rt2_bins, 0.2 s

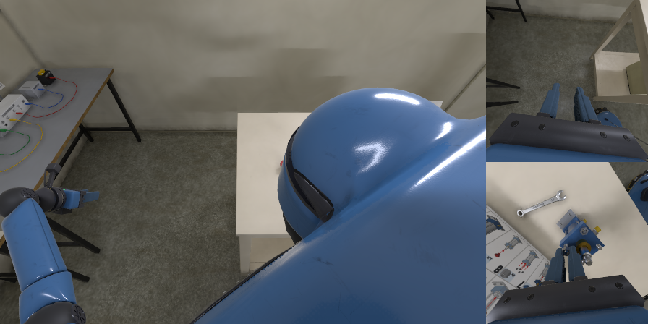R 42 -830 181, 0 0 -100, -13 99 0, 12. L 723 9 207, 31 -48 -82, -84 -54 0, 30. Base. Head -48 52. Camera 81 -56 876, 41 -46 -79, -74 -67 0

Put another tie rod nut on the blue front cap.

0 128 128 123 128 128 128 255 128 128 128 128 128 128 173 128 128 128 128 128
